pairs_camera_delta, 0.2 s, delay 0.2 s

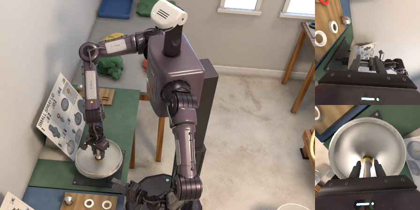R -299 251 1688, -5 72 69, -86 -38 33, 39. L -195 359 1512, -89 -35 30, 5 -72 -69, 41. Base. Camera 1476, 5 -72 -69

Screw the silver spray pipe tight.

R: position x=+0 y=+0 z=-2 rotation rx=+2.7 ry=-35.6 rz=-34.5 | L: position x=+0 y=+0 z=-1
